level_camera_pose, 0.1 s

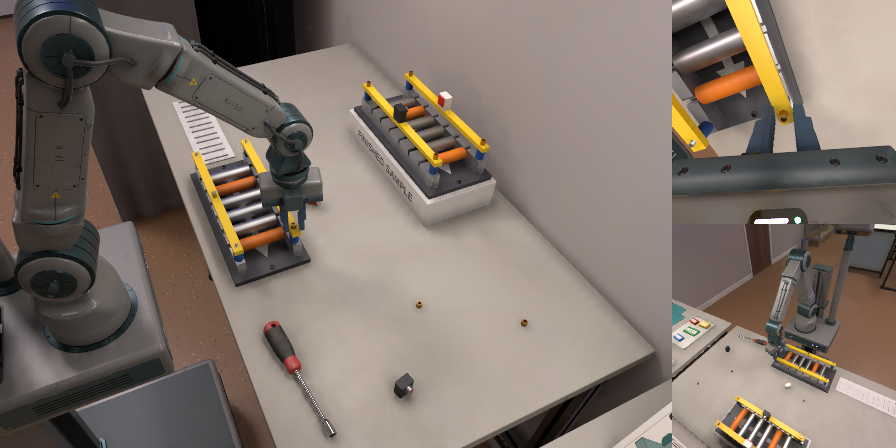R -78 749 724, 0 100 0, 99 0 17, 19. Base. Camera 843, 0 72 69, 100 -1 0
R481687431500600500599500517019 B500500500

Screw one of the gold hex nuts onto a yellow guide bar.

R480687431500600500576500565019
